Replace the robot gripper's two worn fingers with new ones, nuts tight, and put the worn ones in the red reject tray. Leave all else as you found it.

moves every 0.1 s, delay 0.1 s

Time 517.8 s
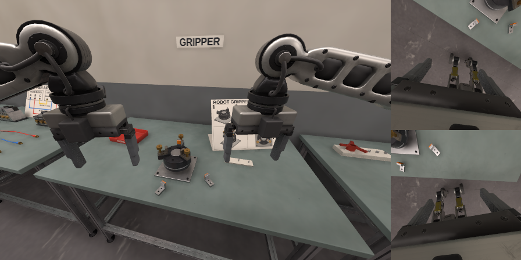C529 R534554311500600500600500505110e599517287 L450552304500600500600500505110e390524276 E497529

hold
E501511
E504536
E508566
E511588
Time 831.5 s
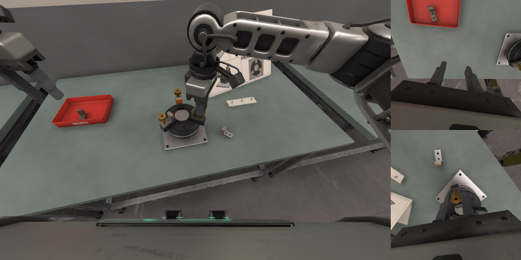C555 R504577324501600499468500405024e574528308 L407556316500600500600500499045e372524256 E500555

R500500500500460500500
R500500500500460500500
R500500500500460500500
R500500500500460500500
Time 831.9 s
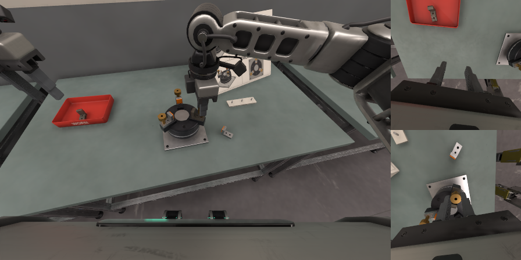C555 R504577324501600500527500404024e574528308 L407556316500600500600500499045e372524256 E500555

R500500500500460500500
R500500500500460500500
R500500500499459500500
R500500500499459500500
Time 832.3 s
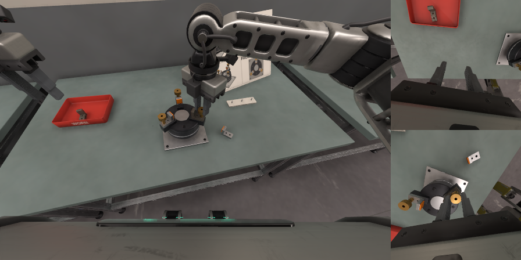C555 R504577324501600500577500436024e574528308 L407556316500600500600500499045e372524256 E500555

R500500500500460500500
R500500500500460500500
R500500500500460500500
R500500500500460500500
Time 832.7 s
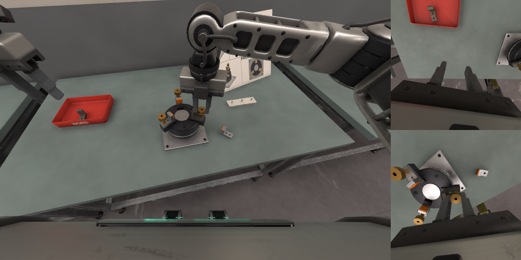C555 R504577324501600500600499491024e574528308 L407556316500600500600500499045e372524256 E500555

R500500500500460500500
R500500500500460500500
R500500500500460500500
R500500500500467500500
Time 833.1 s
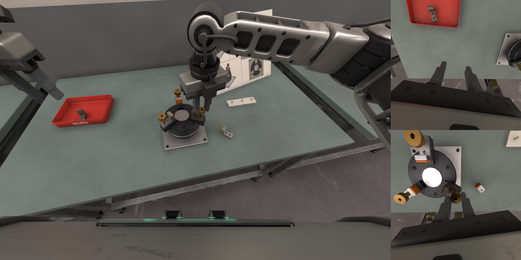C555 R504577324500600500584499554024e574528308 L407556316500600500600500499045e372524256 E500555

R500500500500483500500
R500500500500495500500
hold
hold
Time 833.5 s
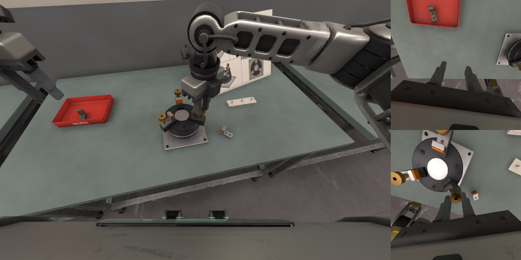C555 R504577324500600501569499572024e574528308 L407556316500600500600500499045e372524256 E500555

hold
R500499500
hold
hold
R500498500
R500500500
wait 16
R500500500500500500514
hold
hold
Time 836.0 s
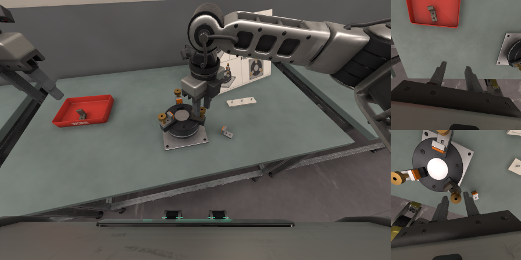C555 R504577324500600501569499572038e574528308 L407556316500600500600500499045e372524256 E500555

hold
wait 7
R500500500500503500500
R500500500500514500500
R500500500500525500500
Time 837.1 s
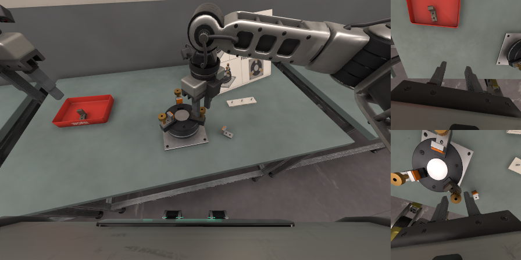C555 R504577324500600501572499569038e574528308 L407556316500600500600500499045e372524256 E500555

R500500500500530500500
R500500500500531500500
R500500500500532500500
R500500500500532500500
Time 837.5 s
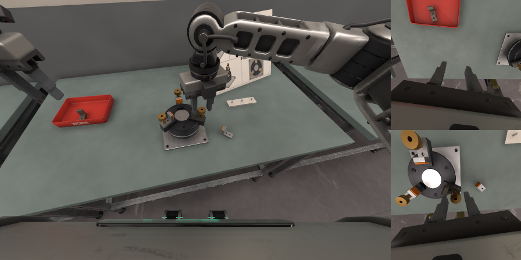C555 R504577324501600500595499531038e574528308 L407556316500600500600500499045e372524256 E500555

R500500500500531500500
R500500500500531500500
R500500500500531500500
R500500500500531500500
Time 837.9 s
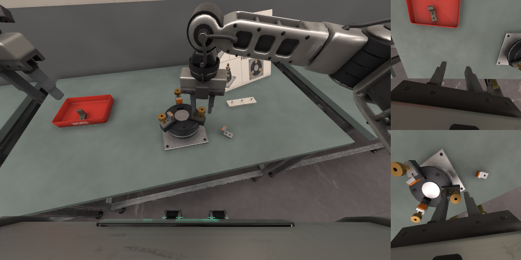C555 R504577324501600500598499479038e574528308 L407556316500600500600500499045e372524256 E500555

R500500500500531500500
R500500500500531500500
R500500500500531500500
R500500500500531500500
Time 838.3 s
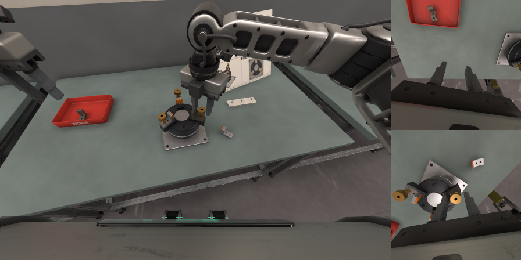C555 R504577324501600500582499442038e574528308 L407556316500600500600500499045e372524256 E500555

R500500500500531500500
R500500500500531500500
R500500500500531499500
R500500500500531499500
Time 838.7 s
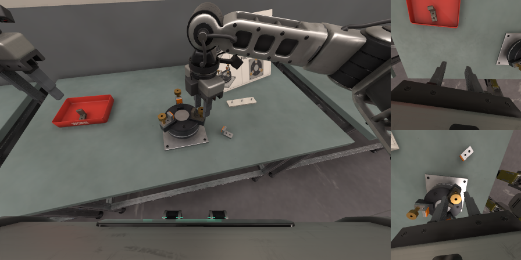C555 R504577324501600499547499412038e574529308 L407556316500600500600500499045e372524256 E500555

R500500500501531500500
R500500499501531500500
R500500499500531500500
R499500500500531500500
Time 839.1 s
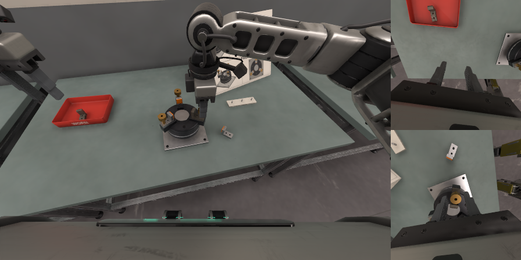C555 R504577324501600499497499400038e574529308 L407556316500600500600500499045e372524256 E500555

R499500501500531500500
R500500500500531500500
R500500500500531500500
R500500500500531500500
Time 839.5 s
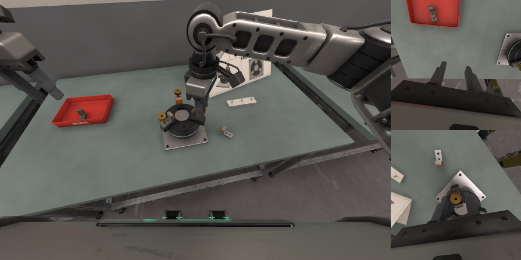C555 R504577324501600499457499410038e574529308 L407556316500600500600500499045e372524256 E500555

R500500500500528500500
R500500500500517500500
hold
hold
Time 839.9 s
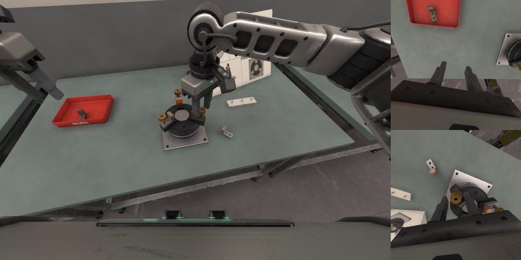C555 R504577324500600498431499428038e574529308 L407556316500600500600500499045e372524256 E500555

hold
R501500500
hold
hold
R500500500500500500496
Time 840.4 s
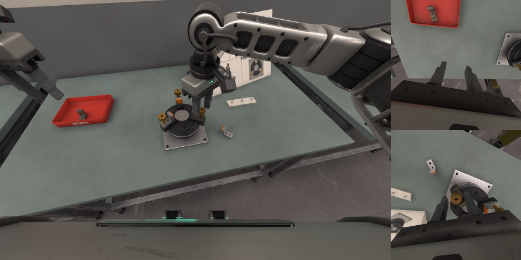C555 R504577324500600499431499428038e574529308 L407556316500600500600500499045e372524256 E500555

hold
R500500500500500500496
hold
R500500500501500500496
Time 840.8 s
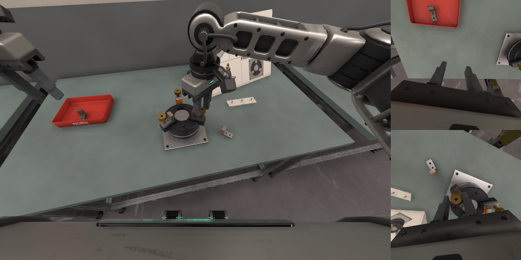C555 R504577324500600499431499428030e574529308 L407556316500600500600500499045e372524256 E500555

hold
R500500500500500500496
hold
R500500500500500500496
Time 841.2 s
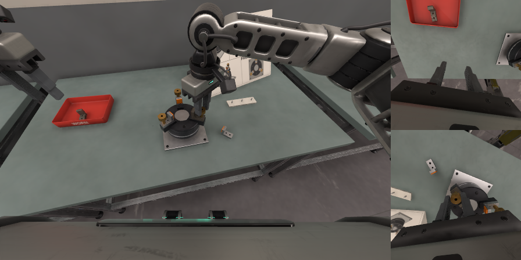C555 R504577324500600499431500428025e574529308 L407556316500600500600500499045e372524256 E500555

hold
R500500500500500500496
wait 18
R500500500500496500500
R500500500500482500500
R500500500500468500500
R500500500500461500500
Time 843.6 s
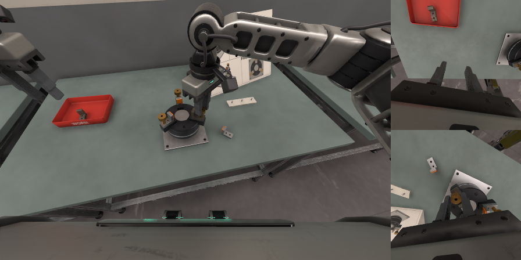C555 R504577324501600499439500421024e574529308 L407556316500600500600500499045e372524256 E500555

R500500500500460500500
R500500500500460500500
R500500500500460500500
R500500500499460500500
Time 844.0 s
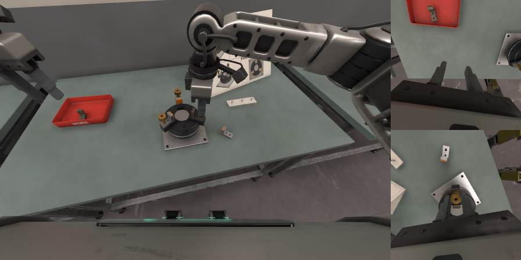C555 R504577324501600500493500400024e574529308 L407556316500600500600500499045e372524256 E500555

R500500500499459500500
R500500500500459500500
R500500500500460500500
R500500500500460500500
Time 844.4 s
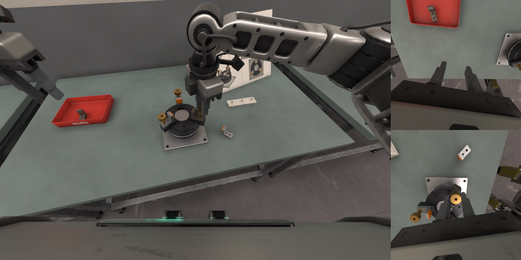C555 R505577324501600500551499414024e574529308 L407556316500600500600500499045e372524256 E500555

R500500500500460500500
R500500500499460500500
R500500500499460500500
R500500500500460500500
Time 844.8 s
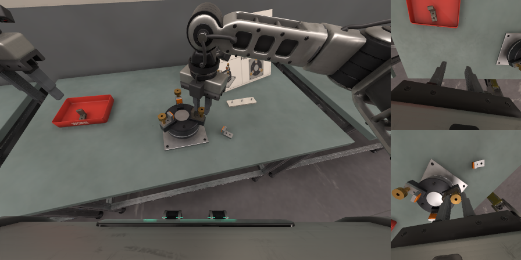C555 R504577324501600500590499457024e574529308 L407556315500600500600500499045e372524256 E500555

R500500500500460500500
R500500500500460500500
R500500500500460500500
R500500500500459500500
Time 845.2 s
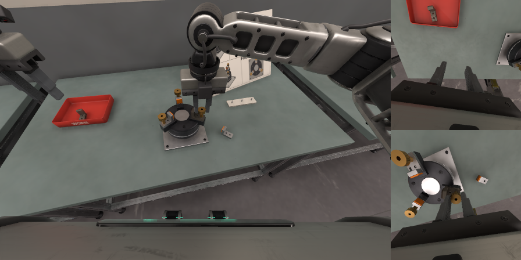C555 R504577324501600501599499516024e574529308 L407556316500600500600500499045e372524256 E500555

R500500500500459500500
R500500500500464500500
R500500500500478500500
hold
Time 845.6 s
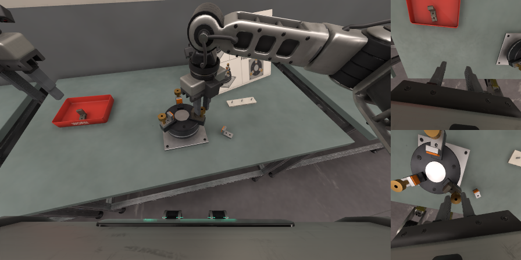C555 R504577324500600501571499570024e574528308 L407556316500600500600500499045e372524256 E500555

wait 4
R500499500
hold
hold
R500498500
R500500500
hold
hold
hold
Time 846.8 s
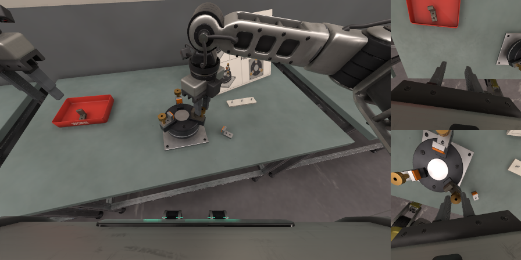C555 R504577324500600501569499572024e574529308 L407556316500600500600500499045e372524256 E500555

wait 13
R500500500500500500515
R500500500500500500514
hold
hold
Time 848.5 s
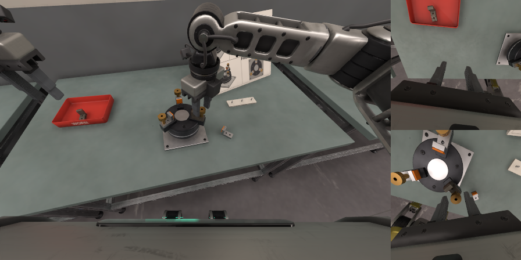C555 R504577324500600501569499572038e574529308 L407556316500600500600500499045e372524256 E500555

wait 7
R500500500500504500500
R500500500500515500500
R500500500500526500500
R500500500500531500500
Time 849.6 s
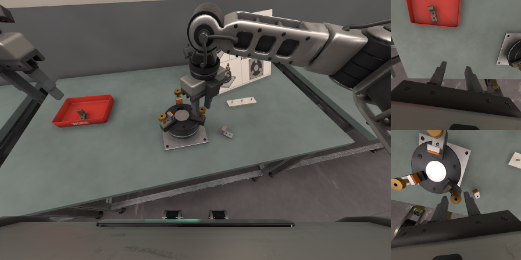C555 R504577324500600501583499556038e574529308 L407556316500600500600500499045e372524256 E500555

R500500500500531500500
R500500500500531500500
R501500500500531500500
R501500500500531500500
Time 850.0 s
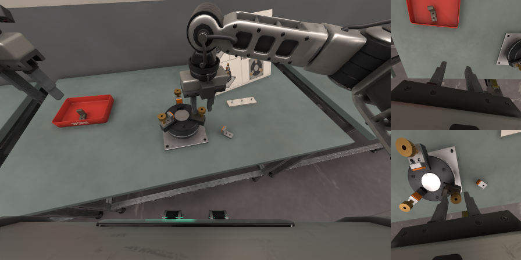C555 R504577324501600501598499519038e574529308 L407556316500600500600500499045e372524256 E500555

R500500499500531500500
R500500499500531500500
R500500500500531500500
R500500501500531500500
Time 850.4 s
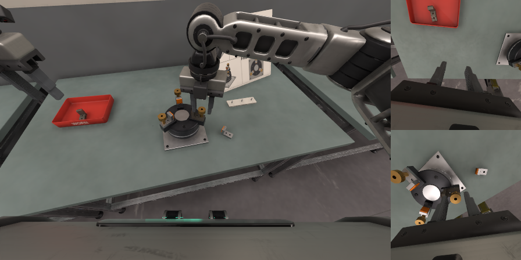C555 R505577324501600500596499473038e574529308 L407556316500600500600500499045e372524256 E500555

R500500500500531500500
R500500500501531500500
R500500500501531500500
R500500500500531500500
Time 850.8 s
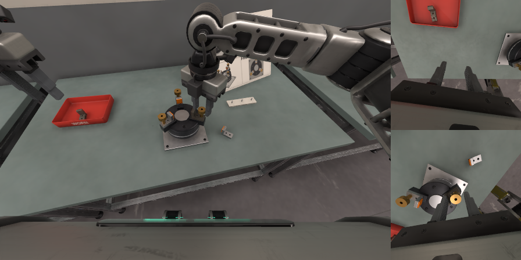C555 R505577324501600501574499432038e574529308 L407556315500600500600500499045e372524256 E500555

R500500499500531500500
R500500499500531500500
R500500500500531500500
R500500501500531500500
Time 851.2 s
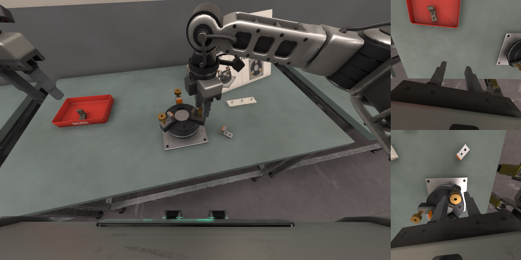C555 R504577324501600500530499405038e574529308 L407556315500600500600500499045e372524256 E500555

R500500500500531500500
R500500500500531500500
R500500500500531500500
R500500500500532499500
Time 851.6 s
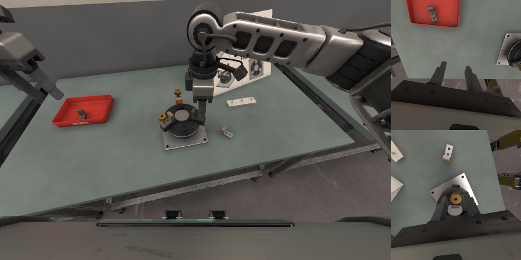C555 R504577324501600499490499401038e574530308 L407556316500600500600500499045e372524256 E500555

R500500500500532499500
R499500500500531500500
R499500500500531500500
R500500500500527500500
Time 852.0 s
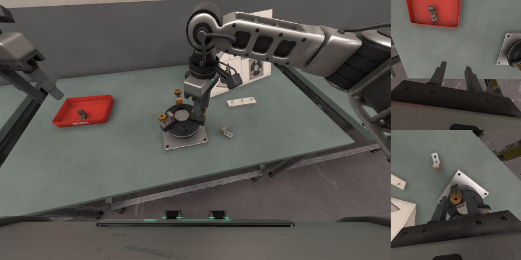C555 R504577324501600499446499416038e573530308 L407556316500600500600500499045e372524256 E500555

R500500500500515500500
hold
hold
R500500499500500500500
hold
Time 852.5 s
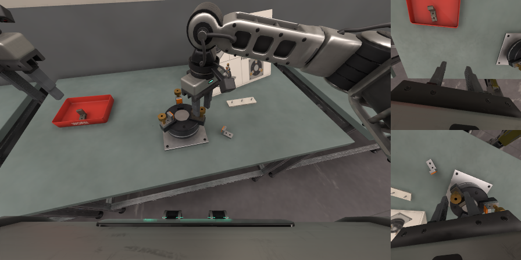C555 R504577324501600498431499428038e573530308 L407556316500600500600500499045e372524256 E500555

hold
hold
R501500500500500500496
hold
R500500500500500500496
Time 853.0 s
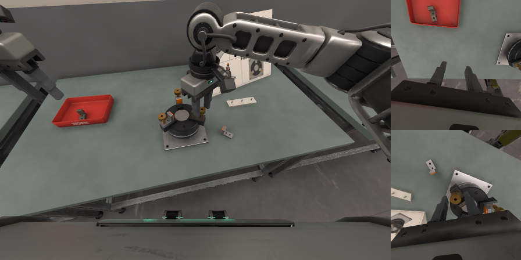C555 R504577324501600498431499428036e574530308 L407556316500600500600500499045e372524256 E500555

R500500500500500500496
R500500500500500500496
R500500500500500500496
R500500500500500500496
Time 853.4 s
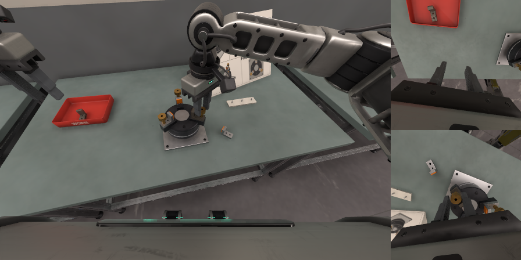C555 R504577324501600498430499428028e574530308 L407556316500600500600500499045e372524256 E500555

R500500500500500500496
R500500500500500500496
hold
R500500500500500500496
hold
hold
hold
R499500500500500500505
hold
hold
hold
R500500500
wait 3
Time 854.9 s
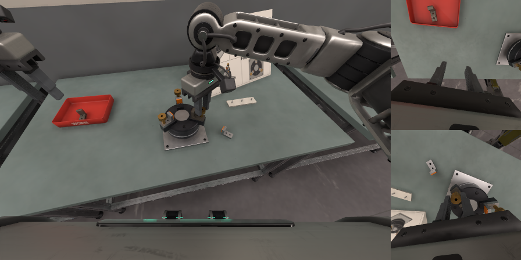C555 R504577324501600498430499428024e574530308 L407556316500600500600500499045e372524256 E500555

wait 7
R500500500500495500500
R500500500500480500500
R500500500500466500500
R500500500500460500500
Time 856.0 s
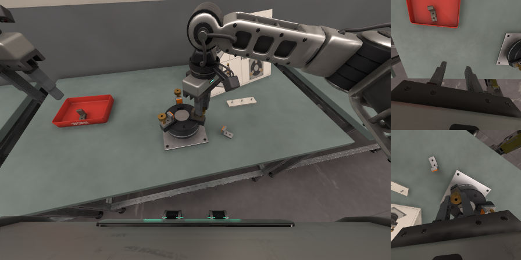C555 R504577324501600499452499412024e574530308 L407556316500600500600500499045e372524256 E500555

R500500500500460500500
R500500500500460501500
R500500500500460501500
R500500500500460500500
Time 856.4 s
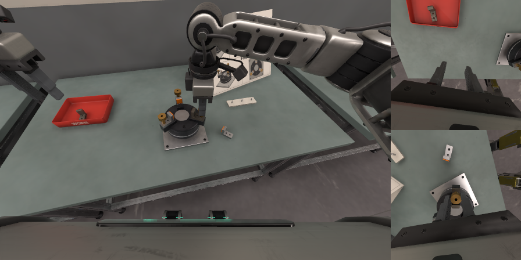C555 R505577324501600500510499400024e574530308 L407556316500600500600500499045e372524256 E500555

R500500500500460500500
R500500500499460500500
R499500500499460500500
R499500500500459500500
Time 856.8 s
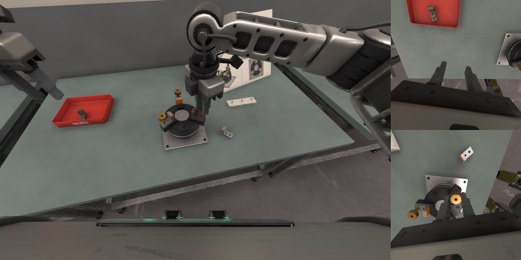C555 R505577324501600500558499419024e574530308 L407556315500600500600500499045e372524256 E500555

R500500500500459500500
R500500500500460500500
R500500500500460500500
R500500500499460500500
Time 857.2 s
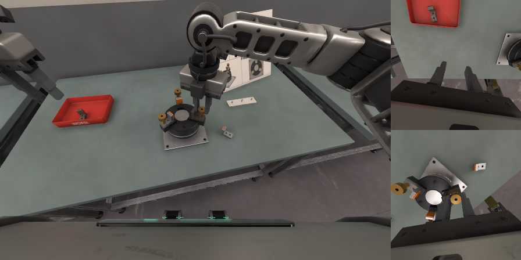C555 R505577324501600501596499473024e574529308 L407556316500600500600500499045e372524256 E500555

R499500500499460500500
R499500500500460500500
R500500500500460500500
R500500500500460500500
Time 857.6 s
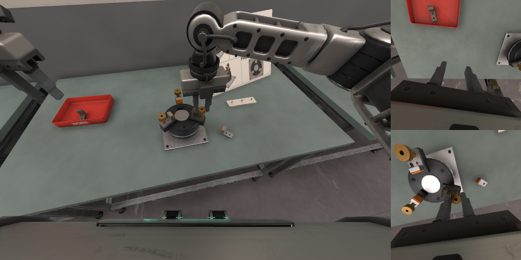C555 R504577324501600501597499525024e574529308 L407556316500600500600500499045e372524256 E500555

R500500500500460500500
R500500500500464500500
R500500500500479500500
hold
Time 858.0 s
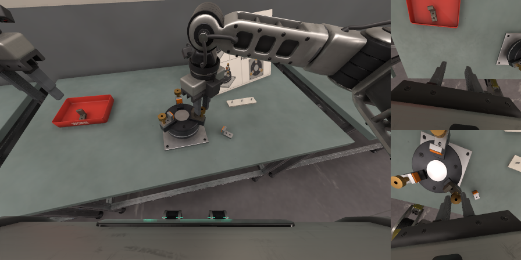C555 R504577324500600501571499571024e574529308 L407556316500600500600500499045e372524256 E500555

hold
hold
hold
hold
R500499500
hold
hold
R500498500
R500500500
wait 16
R500500500500500500514
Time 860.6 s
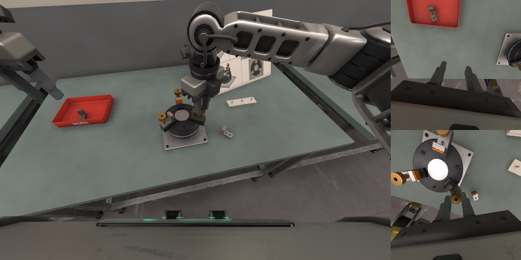C555 R504577324500600501569499572024e574529308 L407556316500600500600500499045e372524256 E500555

hold
hold
hold
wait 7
R500500500500504500500
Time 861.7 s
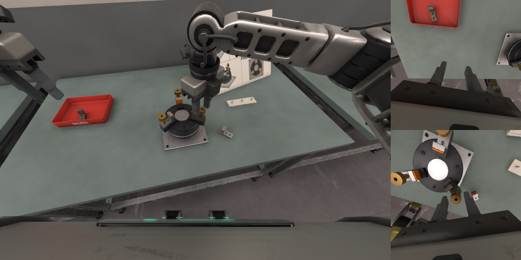C555 R504577324500600501569499572038e574529308 L407556316500600500600500499045e372524256 E500555

R500500500500515500500
R500500500500526500500
R500500500500531500500
R501500500500531500500
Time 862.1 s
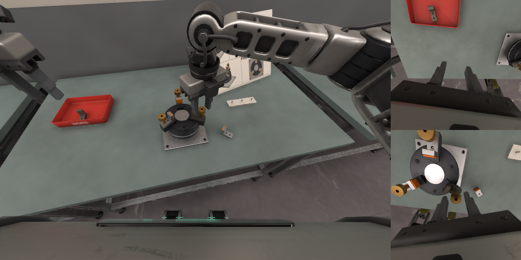C555 R504577324500600501586499551038e574529308 L407556316500600500600500499045e372524256 E500555

R501500500500531500500
R500500500500531500500
R500500499500531500500
R500500499500531500500
